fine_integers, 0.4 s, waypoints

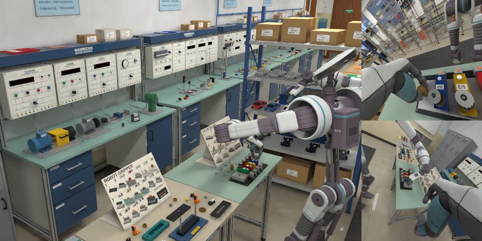R 597 -400 384, 0 0 -100, 17 99 0, 22, tips 24 29 133, 25 88 135, 9 54 92. L 558 4 65, 0 0 -100, 59 81 0, 0, tips 7 -45 153, 37 -69 156, 9 -55 88. Base. Camera -1104 1653 1169, 81 -49 -34, -52 -86 0
59692,-40050,38443,2676,31276,61,2156,2449,2907,13291,2509,8759,13457,872,5447,9246,55784,377,6524,9677,29881,-75,0,750,-4525,15330,3733,-6935,15564,900,-5510,8795,0,0,0

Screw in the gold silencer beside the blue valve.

59732,-40086,38422,2676,31278,65,2192,2451,2903,13283,2498,8762,13451,874,5385,9218,55836,270,6418,9691,29874,-74,843,1244,-3603,15325,3299,-7833,15525,900,-5512,8734,5,-6,0
